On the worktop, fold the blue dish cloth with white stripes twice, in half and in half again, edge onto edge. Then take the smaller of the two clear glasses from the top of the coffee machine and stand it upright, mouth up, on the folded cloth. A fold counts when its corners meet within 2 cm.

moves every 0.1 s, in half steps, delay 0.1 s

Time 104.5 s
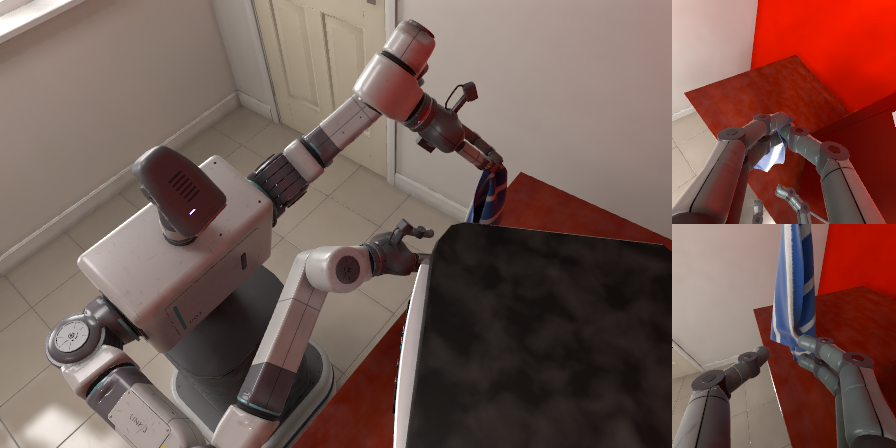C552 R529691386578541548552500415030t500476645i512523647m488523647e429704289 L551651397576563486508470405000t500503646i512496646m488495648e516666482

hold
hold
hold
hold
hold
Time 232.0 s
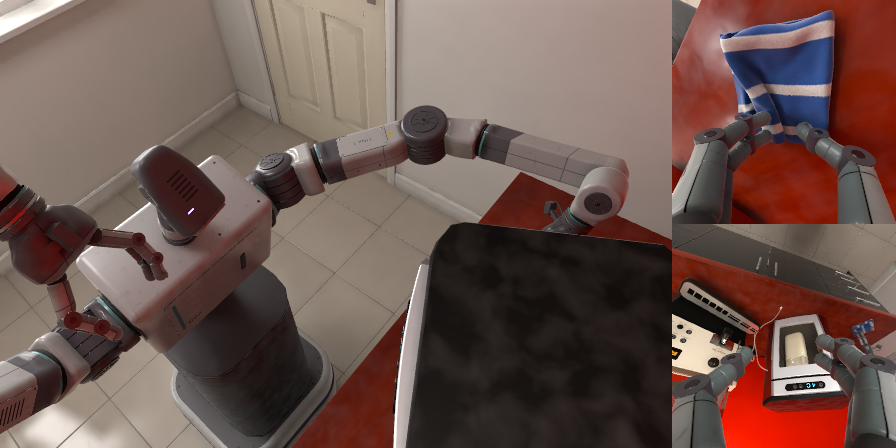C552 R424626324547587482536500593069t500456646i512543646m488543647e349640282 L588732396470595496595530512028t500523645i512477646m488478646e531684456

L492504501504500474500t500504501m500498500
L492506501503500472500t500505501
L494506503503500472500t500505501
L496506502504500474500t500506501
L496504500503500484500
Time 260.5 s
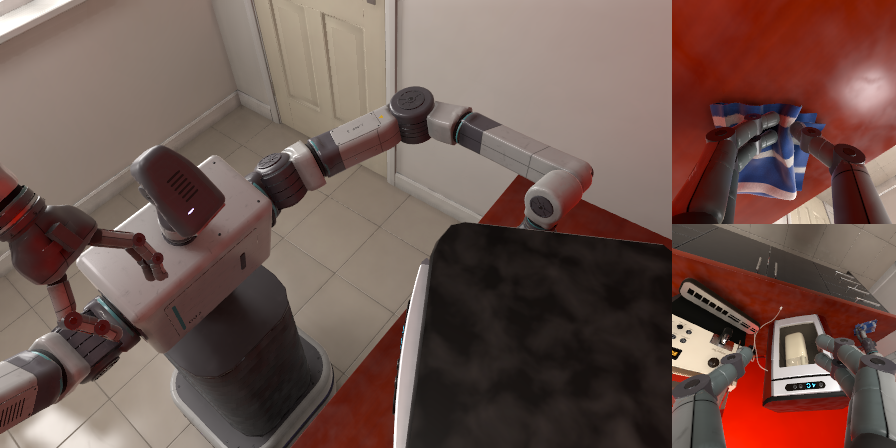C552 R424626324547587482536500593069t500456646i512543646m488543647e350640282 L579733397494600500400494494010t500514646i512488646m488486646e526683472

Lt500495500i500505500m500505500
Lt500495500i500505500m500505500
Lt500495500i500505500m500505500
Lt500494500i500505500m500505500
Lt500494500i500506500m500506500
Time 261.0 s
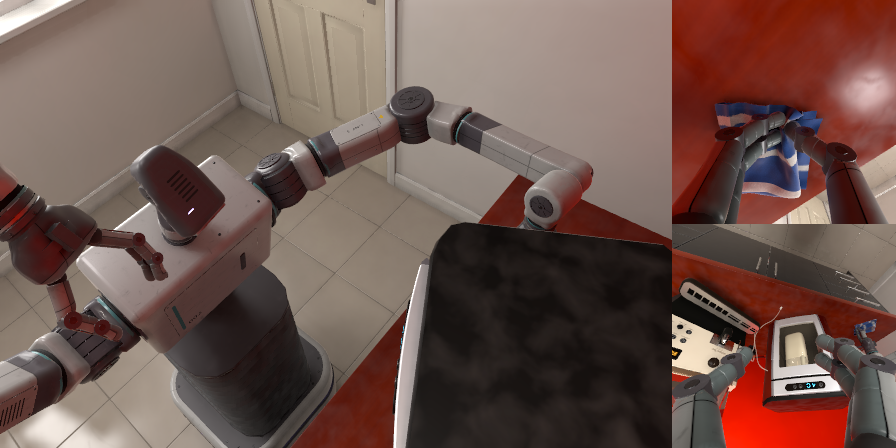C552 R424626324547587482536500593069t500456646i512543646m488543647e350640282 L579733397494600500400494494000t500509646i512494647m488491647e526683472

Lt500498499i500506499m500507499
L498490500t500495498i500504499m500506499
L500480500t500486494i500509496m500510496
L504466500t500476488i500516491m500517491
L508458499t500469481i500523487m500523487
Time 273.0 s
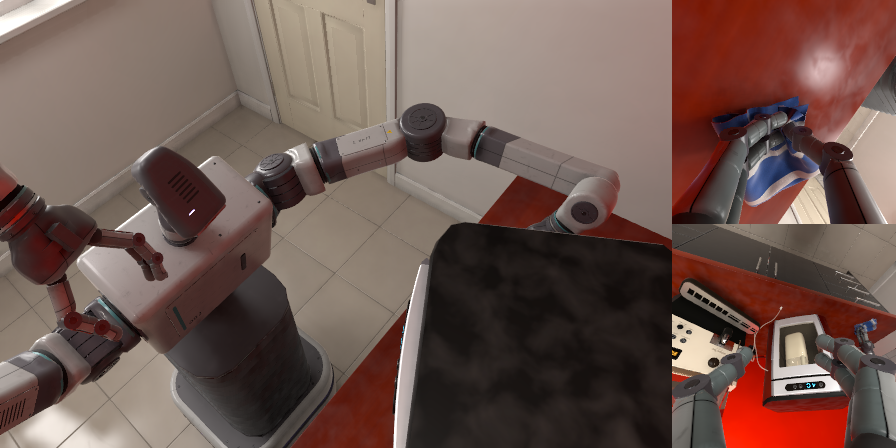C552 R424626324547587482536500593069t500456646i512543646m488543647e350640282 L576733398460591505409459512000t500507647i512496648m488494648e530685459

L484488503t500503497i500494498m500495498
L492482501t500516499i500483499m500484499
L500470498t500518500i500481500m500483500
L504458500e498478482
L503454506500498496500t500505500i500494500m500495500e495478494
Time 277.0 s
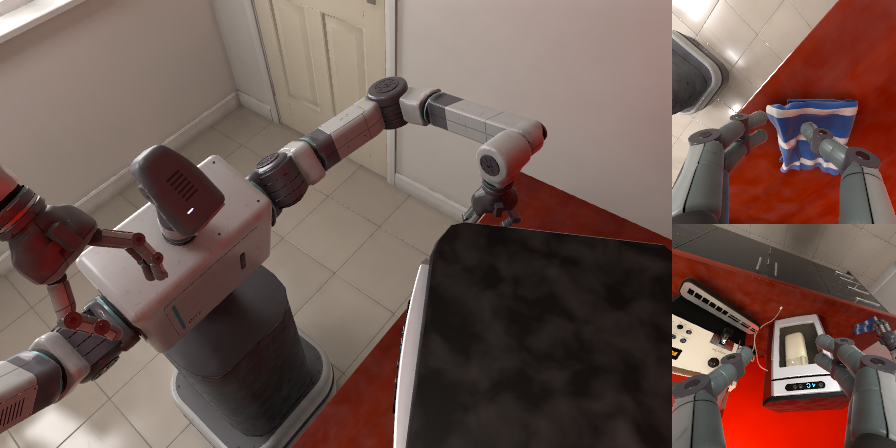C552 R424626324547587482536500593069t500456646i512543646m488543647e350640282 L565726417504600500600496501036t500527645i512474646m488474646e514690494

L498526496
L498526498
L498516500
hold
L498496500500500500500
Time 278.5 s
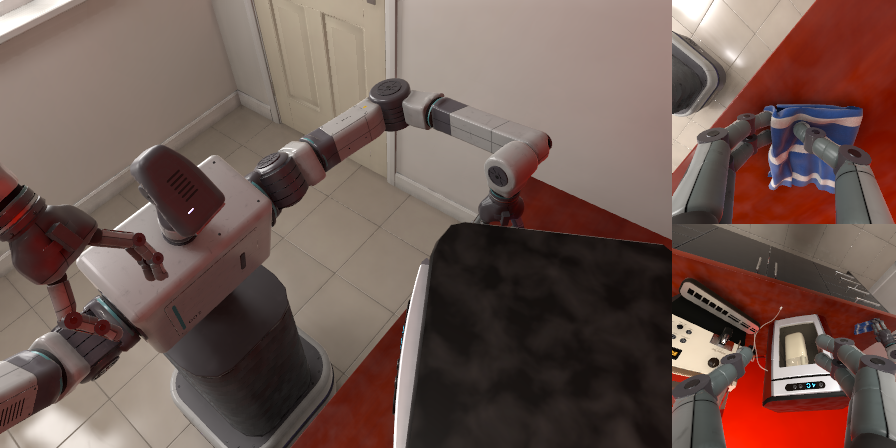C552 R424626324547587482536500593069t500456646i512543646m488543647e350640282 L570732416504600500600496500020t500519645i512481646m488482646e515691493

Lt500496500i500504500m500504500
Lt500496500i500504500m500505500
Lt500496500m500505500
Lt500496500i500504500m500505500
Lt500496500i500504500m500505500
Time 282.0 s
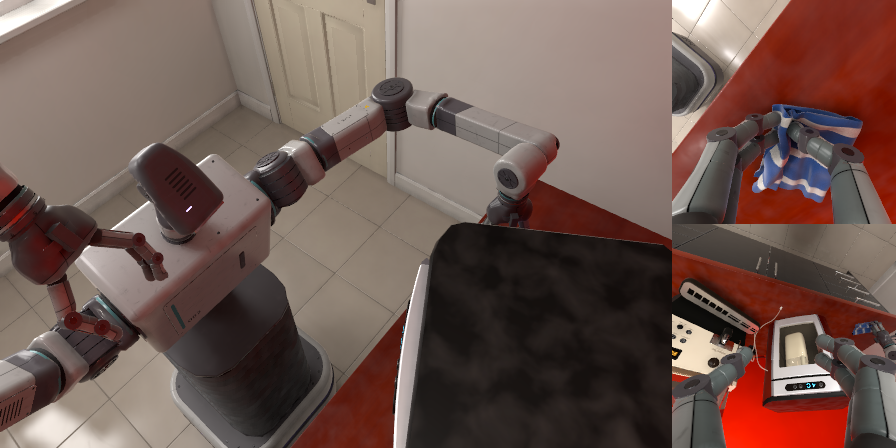C552 R424626324547587482536500593069t500456646i512543646m488543647e349640282 L575734416503600500600497500014t500517645i512485646m488486646e517689491

L504496502t500506500i500489500
L500496500t500501500i500493500m500497500
L498494500m500500501
L498488500t500498500i500501500m500502500
L496478500t500494499i500506500m500505499
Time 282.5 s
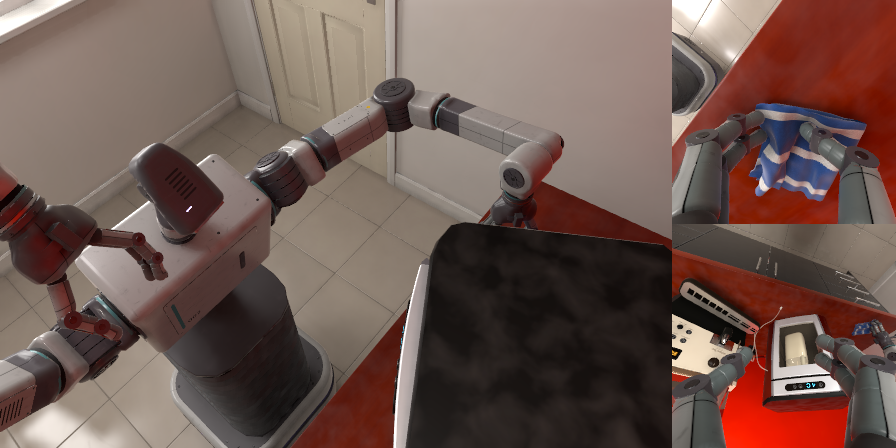C552 R424626324547587482536500593069t500456646i512543646m488543647e349640282 L576733416502600500600498500037t500526645i512471646m488474647e517689490

L496464498t500491497i500510498m500507498
L496456498t500502500i500502500m500499500
L498468500i500499501
L498486500t500506502
hold
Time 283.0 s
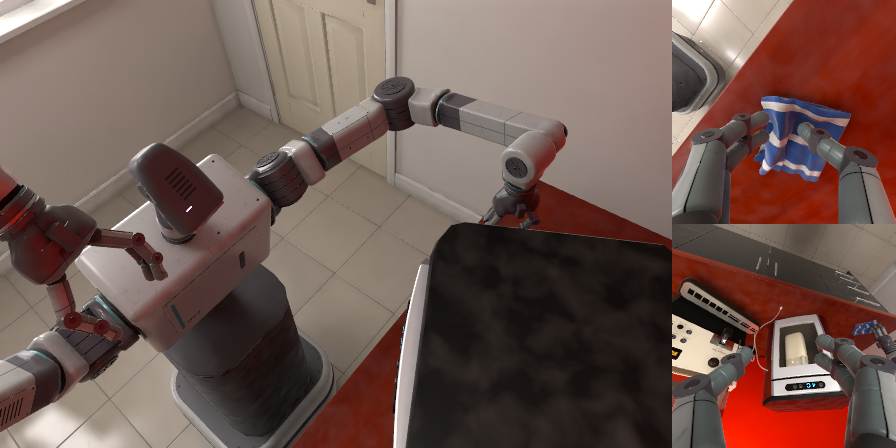C552 R424626324547586482536500593069t500456646i512543646m488543647e349640282 L576726416503600500600497500032t500525645i512476646m488476646e518687489

hold
L488494483500508496500t500495500i500505500m500504500
L481492468499514492500t500495500
L485502469501512492500t500499500i500501500m500501500
L492512481502508496500t500495499i500504499m500503500
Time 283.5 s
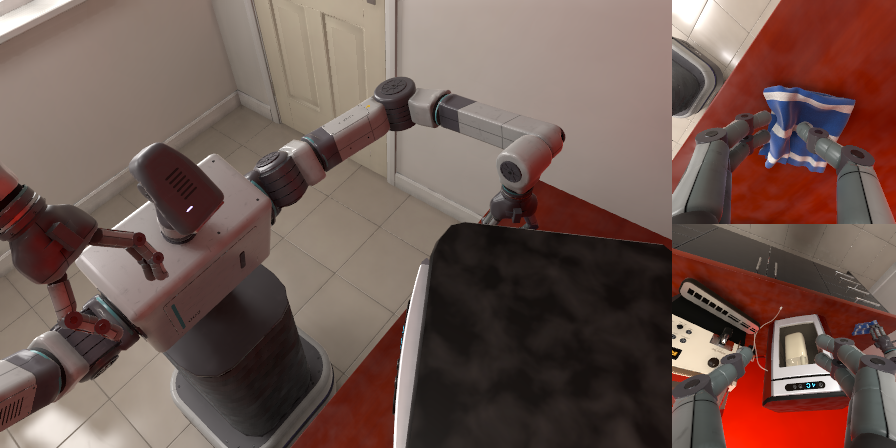C552 R424626324547587482536500593069t500456646i512543646m488543647e349640282 L574726412506600500600494494027t500522645i512479647m488478646e518687488

Re504502500 L499518494500504498500t500499500i500501500m500501500e502494496
L504518500t500497499i500503499m500502500
L506516501t500501500i500499500
L506516501i500499500
L506516501
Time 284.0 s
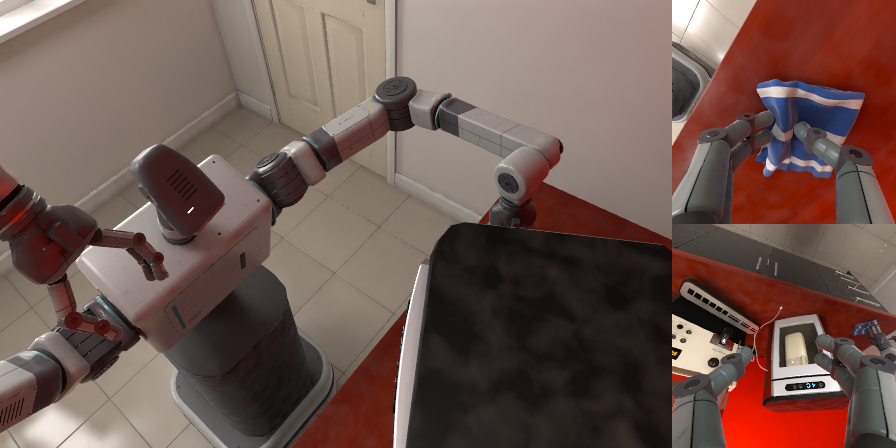C552 R424626324547587482536500593069t500456646i512543646m488543647e349640282 L575731410507600500599493492023t500520645i512480646m488480646e518687488

L506514499
L504506500
hold
L500502500i500499501
hold
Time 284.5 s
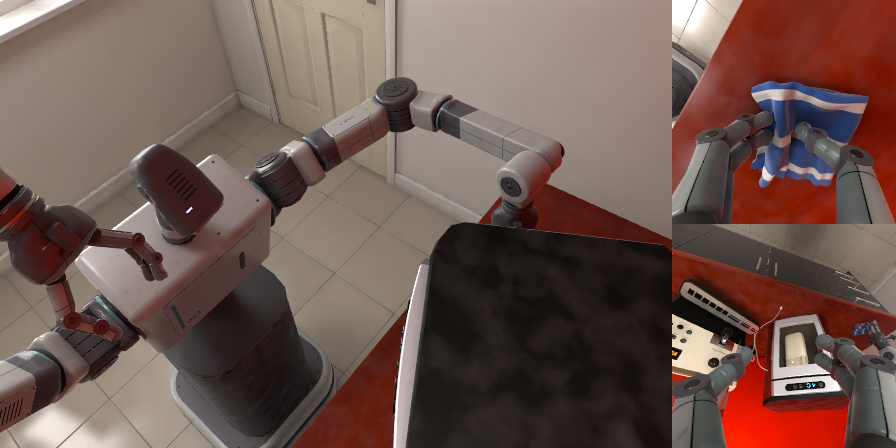C552 R424626324547586482536500593069t500456646i512543646m488543647e349640282 L577734410507600500599493492024t500521645i512480646m488480646e519687487

Lt500504501i500495502m500496501
L504502498500500502500t500510501i500488502m500488501
L510502495t500511500i500484501m500485500
L510502495500500502500t500507500i500484501m500486500
L508504499500500502500i500487501m500489500
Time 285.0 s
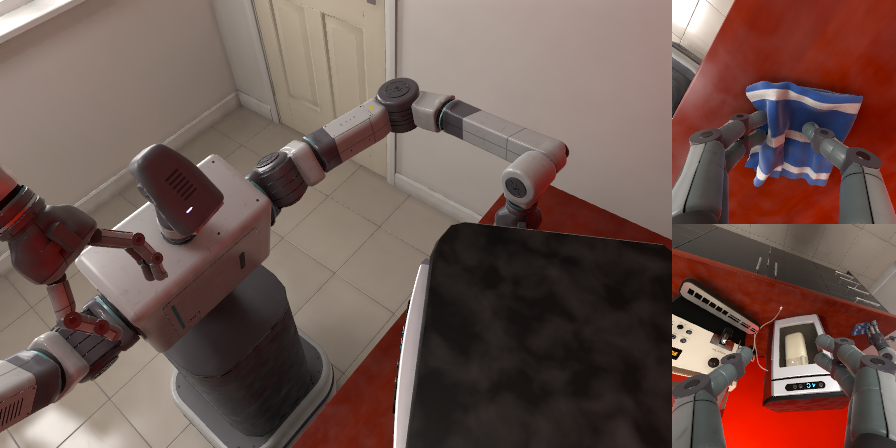C552 R424626324547587482536500593069t500456646i512543646m488543647e349640282 L578734410506600500599494492042t500531646i512472646m488470646e520686486

Lt500501500i500490501
L498502502i500492501
L498496500t500499500i500495501
L498484500t500495499i500502500m500503500
L498458498t500491498i500508499m500508499
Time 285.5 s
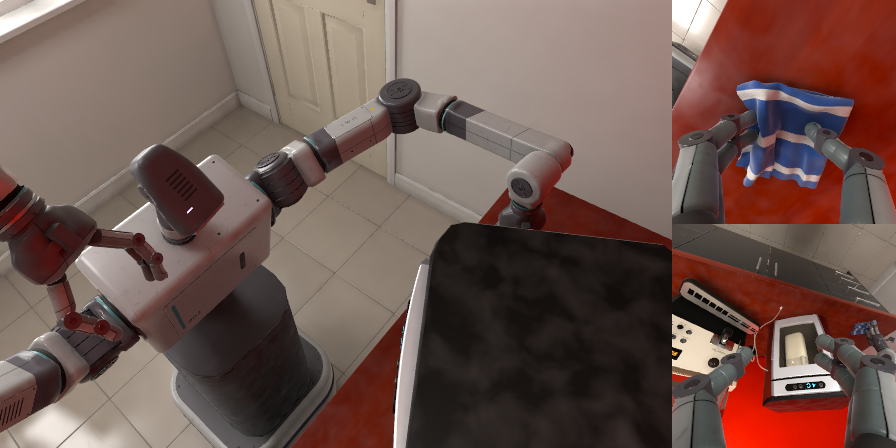C552 R424626324547587482536500593069t500456646i512543646m488543647e349640282 L580733409504600500600496491051t500532646i512464647m488463646e520686484

L496438498t500487496i500512498m500512498
L496450498t500505501i500501501m500503501
L496480498t500509502m500499501
Li500496501
hold
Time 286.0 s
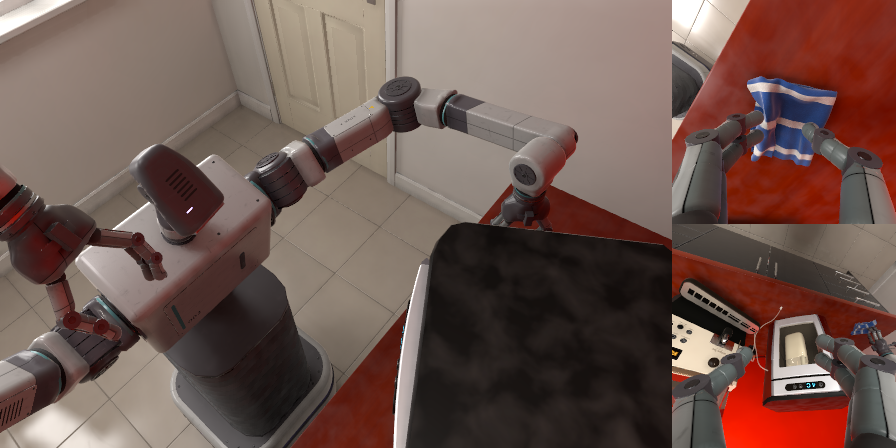C552 R424625324547586482536500593069t500456646i512543646m488543647e349640282 L579724409505600500600495491044t500530645i512469647m488470646e521684483

hold
hold
L483500491500510500500t500495500i500506500m500505500
L470506483500520500500i500511500m500510500
L470512481500522500500t500495500i500505500m500505500
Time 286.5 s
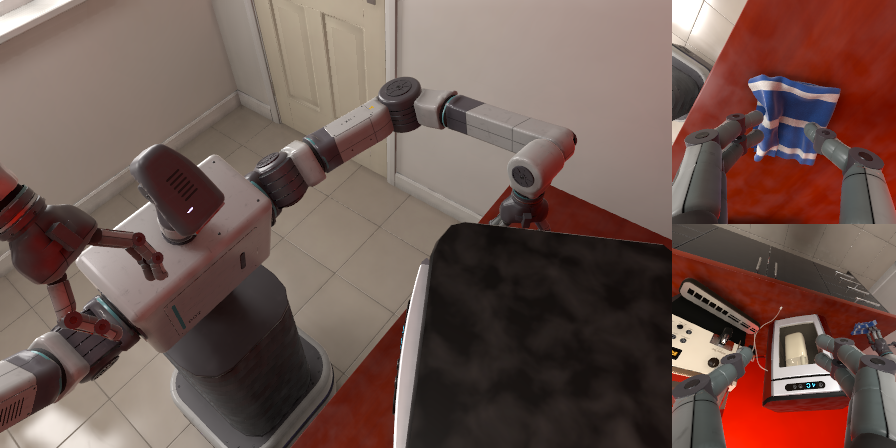C552 R424626324547587482536500593069t500456646i512543646m488543647e349640282 L578725408505600500599495487041t500530646i512471647m488471646e521684483

L476514484500518500500t500495500i500505500m500505500
L487518491500510502500t500495500i500503500m500503500
L498522496t500497499i500503499
L502520498t500491497i500508498m500507498
L504516500t500498500i500501500m500501500
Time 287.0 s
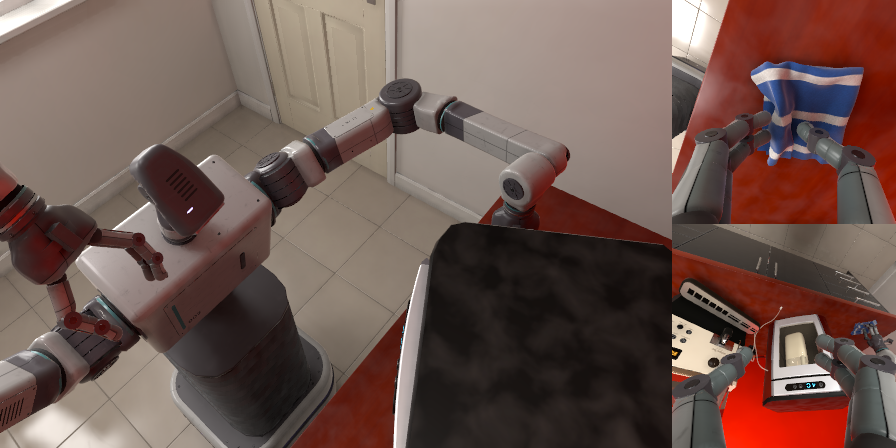C552 R424626324547587482536500593069t500456646i512543646m488543647e349640282 L575731405504600499597496476027t500523645i512479646m488479646e521685484

L506516499t500495499i500504499m500503499
L506514497t500503501i500497501m500498501
L502506498t500503501
hold
Lm500498501
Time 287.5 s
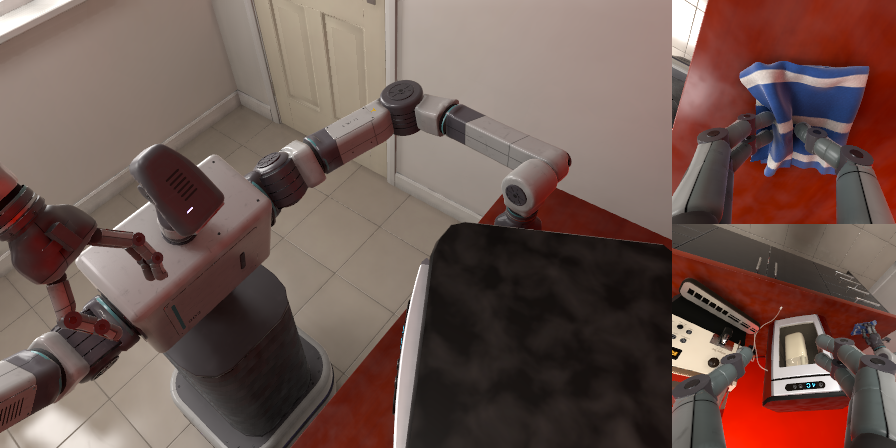C552 R424626324547586482536500593069t500456646i512543646m488543647e349640282 L576734405504600499597496477023t500521645i512481646m488481646e521686483

Li500497501
L498502500t500504500i500494501m500494501
L504500500t500511500i500486501m500487501
L510500497t500515500i500482501m500483501e507490487
L512502497500500502500t500510500i500483500m500484500
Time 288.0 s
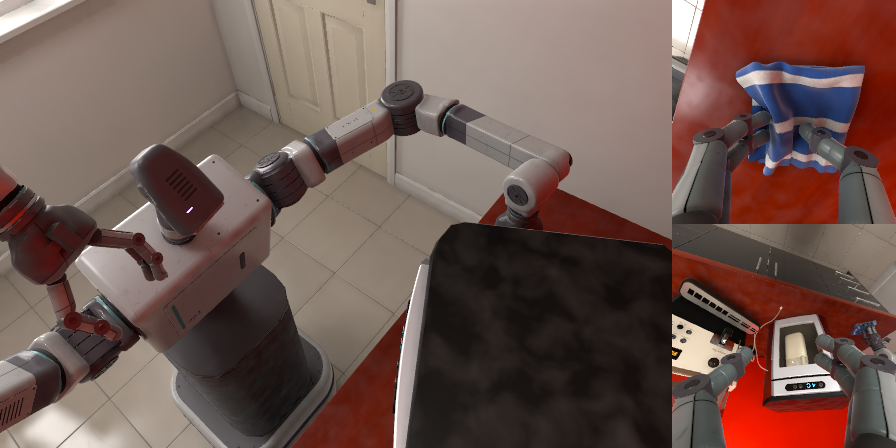C552 R424626324547587482536500593069t500456646i512543646m488543647e349640282 L577734404504600499597496477036t500528645i512475646m488475646e521686482

L510502499t500503500i500487500m500487500
Lt500499500
Lt500496499i500502500m500502500
Lt500489498i500511499m500512499
Lt500483496i500518498m500518498
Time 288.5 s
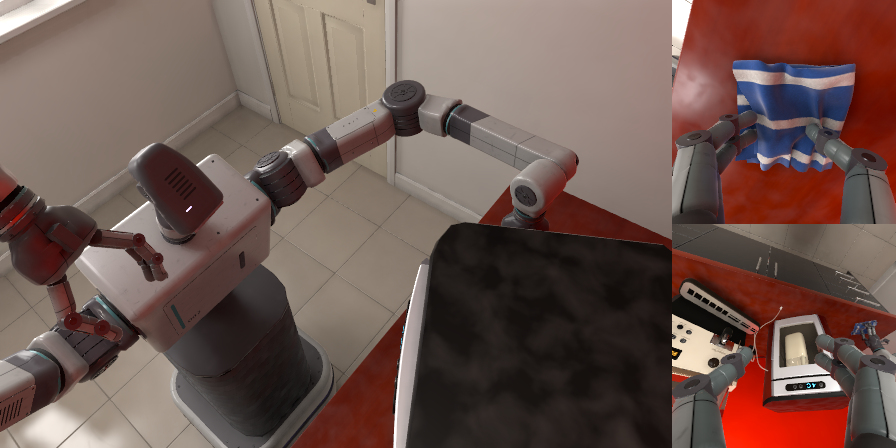C552 R424626323547587482536500593069t500456646i512543646m488543647e349640282 L579734404502600499597497476051t500532645i512464646m488464646e522685480

Lt500483495i500517497m500517497
Lt500491498i500511499m500511499
Lt500498501i500504500
Lt500503503i500501502m500501502
Li500499502
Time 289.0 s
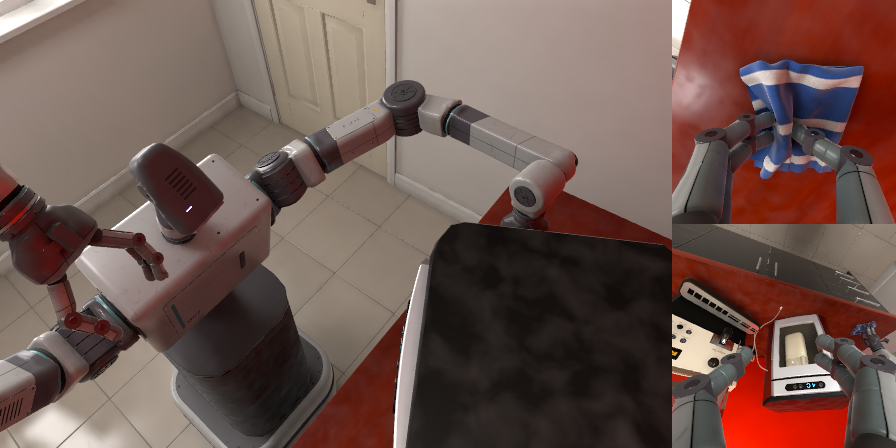C552 R424626324547587482536500593069t500456646i512543646m488543647e349640282 L579734404503600499597497477016t500516642i512482644m488482644e522685481

L498498500t500503502
Lt500501501
L498492500t500501501m500499501
L496480500t500501501
L496456500i500499501m500499501
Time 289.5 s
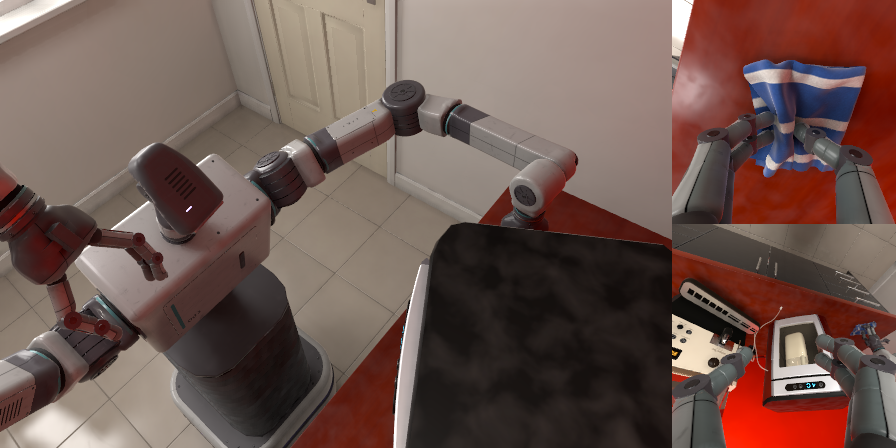C552 R424626324547587482536500593069t500456646i512543646m488543647e349640282 L579734404503600499597497477020t500519644i512482646m488482646e522685481

L494432499
L492436499t500508501i500493501m500493501
L494468501t500513500i500488500m500487500
Lt500512500i500489500
L498498500i500493500
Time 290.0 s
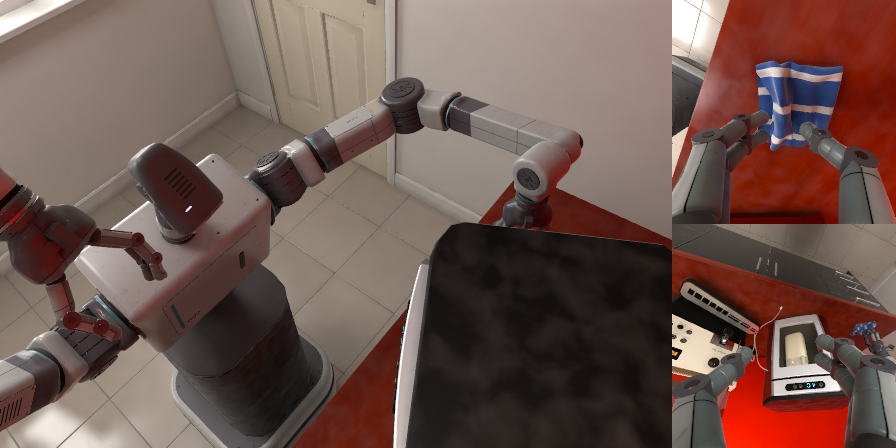C552 R424626324547586482536500593069t500456646i512543646m488543647e349640282 L578723404503600499597497477038t500529645i512473647m488473647e522682480

Lt500500501i500501500m500501500
L496496498500518500500t500493500i500508500m500508500
L496496496500544500500t500488500i500512500m500512500
L495496494500568500500t500497500i500502500m500502500e501494492
L493496493500584500500t500488497i500509498m500509498
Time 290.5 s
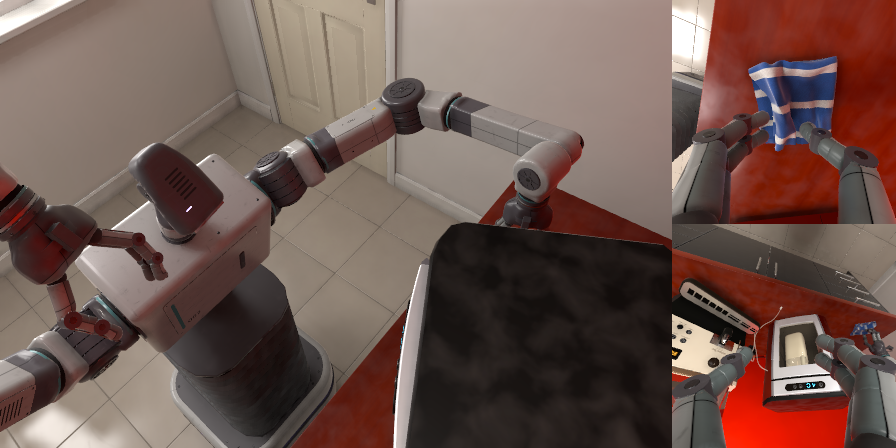C552 R424626324547587482536500593069t500456646i512543646m488543647e349640282 L578723404502600499590497457029t500524645i512478647m488477647e522682480

L493494493500596500500t500496500i500504500m500504500
L493494493500596500500t500493498i500505499m500505499
L493494493500594498500t500486495i500511497m500511497
L493494493500596498500t500499500i500501500m500501500e503496490
L493496493500598500500t500495499i500505499m500505499e505494486
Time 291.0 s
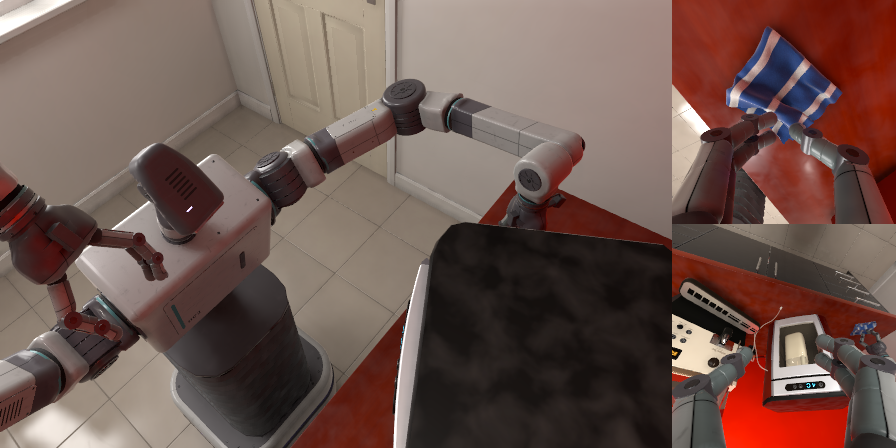C552 R424626324547587482536500593069t500456646i512543646m488543647e349640282 L577722402501600497527497404007t500511642i512487644m488486644e523682479

L495494492500598500500t500508503i500494502m500495502e505492486
L495498492500598500500t500507503
L495496492500598500500
L493498493500596500500
L495500492500596500500
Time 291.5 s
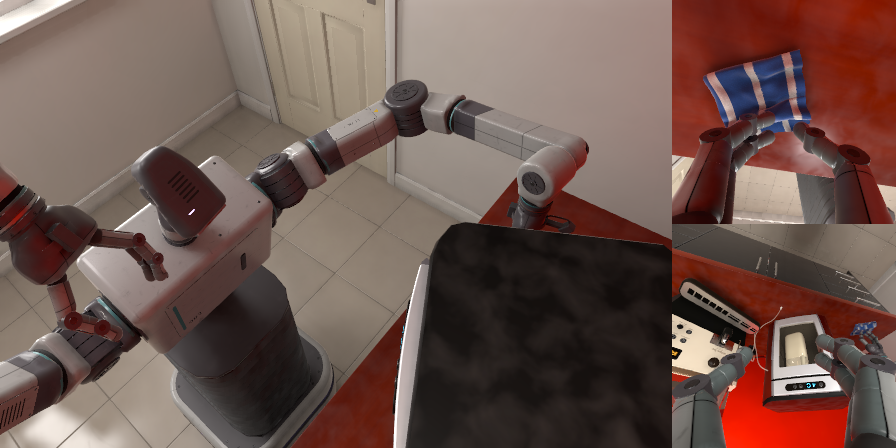C552 R424626324547587482536500593069t500456646i512543646m488543647e350640282 L577722400498600498442497419020t500519646i512482646m488482646e524682477

L495498492498598502500
L493500493500598502500e504494482
L493500493500594500500e505492486
L495498494498588500500
L496506496498568500500
